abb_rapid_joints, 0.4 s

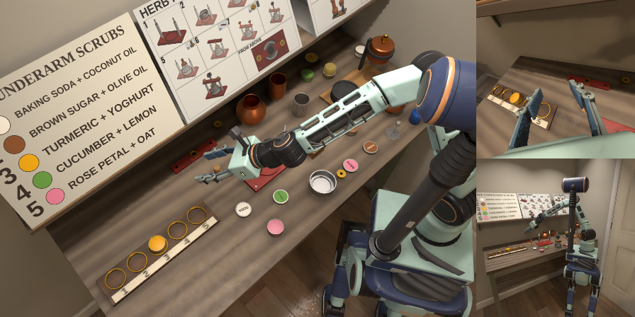R joints -50 31 62 108 -94 31 -97, -26 660 183, 1 77 -64, 100 -2 0, 66. Torso joints 255. Base. Camera -572 421 1174, 51 14 -85, 26 -97 0
MoveAbsJ [-49.6,31.4,62.1,107.9,-93.5,31.0,-97.4], vmax, fine, tool0;
g_MoveTo 66.1;
Set_torso [255.4];
Set_base [0.0,0.0,0.0];

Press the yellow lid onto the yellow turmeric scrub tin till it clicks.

MoveAbsJ [-36.3,22.9,63.3,116.1,-92.9,25.7,-92.4], vmax, fine, tool0;
Set_torso [254.4];
